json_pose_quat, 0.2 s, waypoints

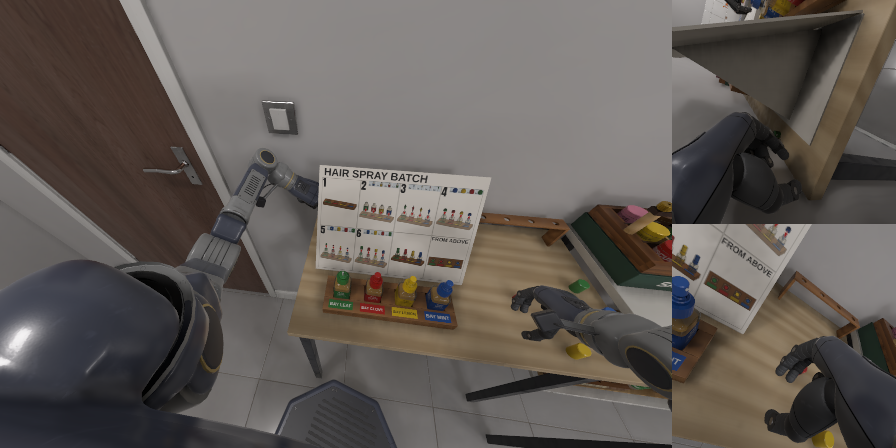R 415 -271 103, 0 0 -100, 99 10 0, 42, tips 15 18 124, 24 75 126, 6 75 125, -10 40 66, -21 39 60. L 604 307 47, 43 -14 -89, 13 99 -9, 16, tips 15 -25 124, 15 -68 125, 6 -44 74, -10 -40 66, -22 -39 60. Base. Camera 106 30 591, 62 26 -74, 39 -92 0
{"right": {"position": [0.415, -0.271, 0.103], "rotation": [0.001, 0.669, 0.743, 0.002], "gripper": 0.042, "thumb": [0.015, 0.018, 0.124], "index": [0.024, 0.075, 0.126], "middle": [0.006, 0.075, 0.125], "ring": [-0.010, 0.040, 0.066], "little": [-0.021, 0.039, 0.060]}, "left": {"position": [0.604, 0.307, 0.047], "rotation": [0.226, 0.051, 0.971, -0.060], "gripper": 0.016, "thumb": [0.015, -0.025, 0.124], "index": [0.015, -0.068, 0.125], "middle": [0.006, -0.044, 0.074], "ring": [-0.010, -0.040, 0.066], "little": [-0.022, -0.039, 0.060]}, "base": [0.000, 0.000, 0.000]}

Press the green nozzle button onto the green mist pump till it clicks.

{"right": {"position": [0.415, -0.270, 0.103], "thumb": [0.015, 0.019, 0.125]}, "left": {"position": [0.604, 0.307, 0.048], "rotation": [0.226, 0.050, 0.971, -0.060], "thumb": [0.015, -0.024, 0.124], "middle": [0.006, -0.043, 0.074], "little": [-0.021, -0.039, 0.059]}}
